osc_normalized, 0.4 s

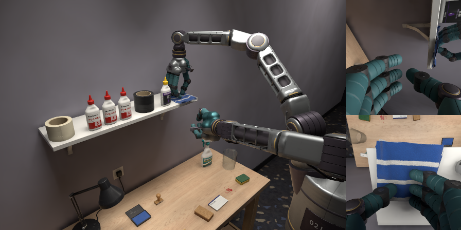R 134 -953 1601, -1 -1 -100, 100 -1 -1, 27, tips 0 -29 232, 37 25 235, 0 26 235, -37 26 235. L 218 -685 1507, -39 -86 -34, -15 -31 94, 8, tips 0 21 232, 37 -15 235, 0 -15 235, -37 -15 235. Camera 1111 103 2103, -60 -68 -42, -75 66 -1

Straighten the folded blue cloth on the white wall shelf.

[-0.004, 0.180, -0.001, 0.000, 0.000, 0.000, 0.71, 0.000, 0.000, 0.000, 0.000, 0.000, 0.000, 0.000, 0.000, 0.000, 0.000, 0.008, -0.003, -0.001, -0.004, -0.001, 0.000, 0.000, 0.000, 0.93, 0.000, 0.000, 0.000, 0.000, 0.000, 0.000, 0.000, 0.000, 0.000, 0.000, 0.000, 0.000]
